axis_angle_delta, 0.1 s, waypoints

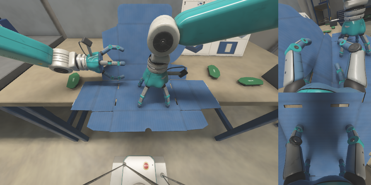R 389 -54 813, 0 0 -100, -71 71 0, 126, tips 0 -73 123, 73 0 123, 0 73 123, -73 0 123. L 490 73 889, 16 -98 -14, -82 -21 53, 90, tips 0 52 124, 52 0 123, 0 -52 123, -52 0 124. Base. Head 0 50. Camera 152 0 1106, 64 0 -77, 0 -100 0

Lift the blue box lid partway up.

right position: 0.0 -0.2 -0.7; rotation: -0.52 0.57 -0.64 0.3; gripper: 11.8; thumb: 0.0 0.3 0.1; index: -0.3 0.0 0.2; middle: 0.0 -0.3 0.0; ring: 0.2 0.0 0.2
left position: 1.3 2.0 -0.1; rotation: 0.01 1.00 0.00 2.9; gripper: 8.9; thumb: 0.0 0.0 0.0; index: 0.0 0.0 0.0; middle: 0.0 0.1 0.0; ring: 0.0 0.0 0.0
base: 0.0 0.0 0.0
head: -0.2 -0.6
